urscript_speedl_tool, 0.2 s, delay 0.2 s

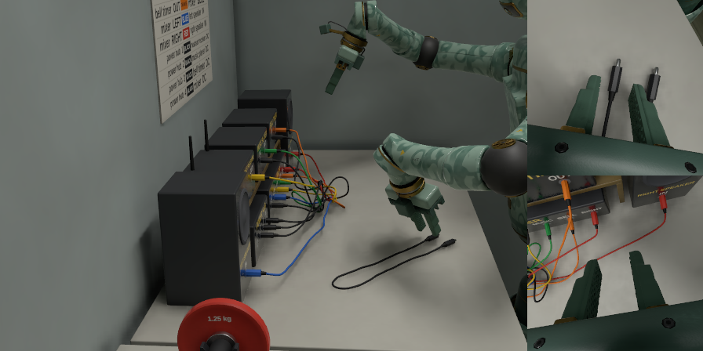R 166 367 1944, -44 89 6, 13 0 99, 30. L 330 587 1467, 39 86 32, 63 0 -77, 30. Base. Camera 622, -1 30 95, 100 4 0

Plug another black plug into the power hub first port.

speedl(in_tool([0.000, 0.000, 0.000, 0.00, 0.00, 0.00]), a=5) # right
rq_move(186) # right
speedl(in_tool([-0.002, -0.003, 0.028, 0.01, 0.00, -0.04]), a=5) # left
rq_move(186) # left
set_base([0.000, 0.000, 0.00])
